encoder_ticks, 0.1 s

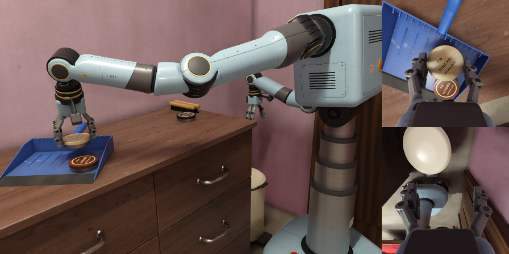R joints 30 0 87 0 -115 0, 501 -241 655, -9 0 -100, 0 -100 0, 104. L joints 54 65 37 58 -95 -67, 449 766 860, 32 -14 -94, -38 -92 1, 72. Torso joints 306. Camera -375 1134 1150, 67 -68 -30, -72 -70 -4
2385,2048,3040,2048,740,2048,104,2666,2785,2468,2707,965,1282,72,306

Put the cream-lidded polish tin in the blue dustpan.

2385,2047,3040,2047,740,2048,104,2660,2782,2457,2708,977,1274,61,306
